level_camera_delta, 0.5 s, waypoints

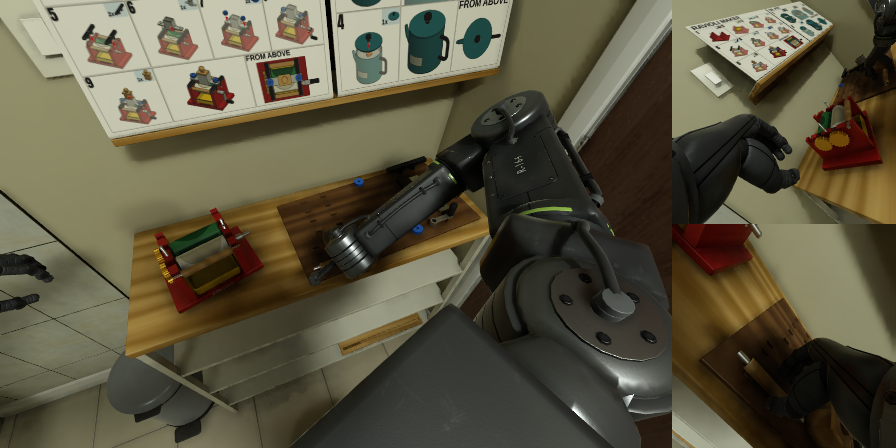R 7 573 385, 18 98 12, -41 -4 91, 30, tips 12 19 104, 17 61 106, 3 61 106, -10 61 102, -23 62 92. L -462 408 215, 16 89 42, -33 45 -83, 20, tips 12 -23 104, 18 -56 105, 3 -55 105, -10 -56 102, -23 -58 92. Base. Head -38 50. Camera 607, 0 76 65, 100 0 0

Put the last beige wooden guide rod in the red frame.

R500511499500500500500t500500501i500500500m500500500r500500500l500500500 L500500500500500500501t500500500i500500500m500500500r500499500l500499500 B500500500 E500500
